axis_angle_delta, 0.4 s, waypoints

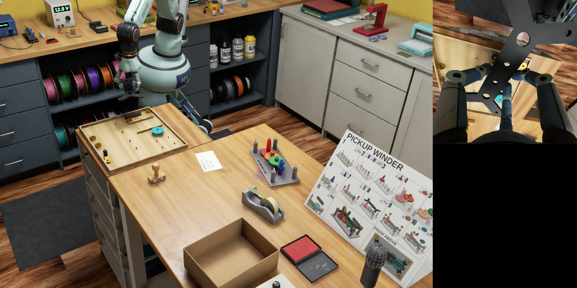R 88 -517 949, -6 -3 -100, 70 71 -6, 33, tips 0 -34 147, 14 14 143, -15 14 143. Base. Camera 1238 -1870 1824, -39 73 -56, 88 47 1

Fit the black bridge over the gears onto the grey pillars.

position: 0.0 0.0 0.0; gripper: 1.9; thumb: 0.0 1.8 -0.6; index: -0.6 -1.3 -0.5; middle: 0.7 -0.9 -0.5
base: 2.4 4.2 -0.1
